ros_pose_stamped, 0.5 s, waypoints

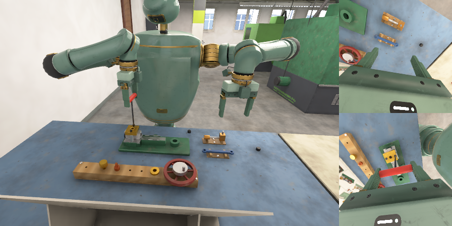R 350 -101 210, -1 -1 -100, -99 10 1, 79. L 385 299 188, 0 0 -100, -17 99 0, 90. Base. Camera 953 88 473, -88 -5 -46, -7 100 2
right_pose: {position: {x: 0.3504, y: -0.1013, z: 0.2102}, orientation: {x: 0.670, y: -0.742, z: 0.001, w: 0.010}}
right_gripper: {position: 0.0789}
left_pose: {position: {x: 0.3853, y: 0.2988, z: 0.1877}, orientation: {x: -0.083, y: 0.997, z: 0.001, w: 0.000}}
left_gripper: {position: 0.0898}
base: {forward: 0.0000, left: 0.0000, turn_left: 0.000}

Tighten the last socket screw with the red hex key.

right_pose: {position: {x: 0.3506, y: -0.1032, z: 0.2157}, orientation: {x: 0.864, y: -0.504, z: 0.001, w: 0.010}}
right_gripper: {position: 0.0700}
left_pose: {position: {x: 0.3854, y: 0.2986, z: 0.1877}, orientation: {x: -0.083, y: 0.997, z: 0.002, w: 0.000}}
base: {forward: 0.0000, left: -0.0001, turn_left: 0.000}
